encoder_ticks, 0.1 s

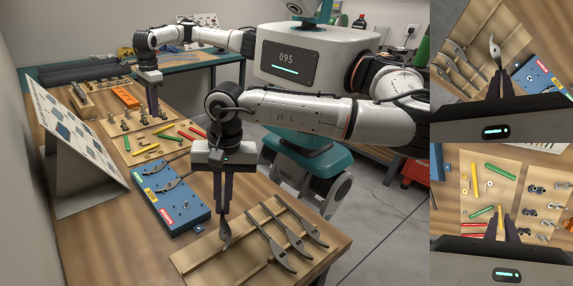R joints 99 71 -95 108 94 -93 37, 422 -362 94, 0 0 -100, 0 -100 0, 18. L joints 95 35 -93 93 94 -90 -71, 493 165 79, 0 1 -100, 79 -62 0, 7. Torso joints 353. Base. Camera 763 508 521, -50 -69 -53, -81 58 1
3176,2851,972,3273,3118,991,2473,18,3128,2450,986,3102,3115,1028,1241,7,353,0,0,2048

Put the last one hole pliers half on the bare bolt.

3173,2852,970,3273,3116,996,2473,18,3125,2405,987,3099,3117,1037,1091,0,356,0,0,2048
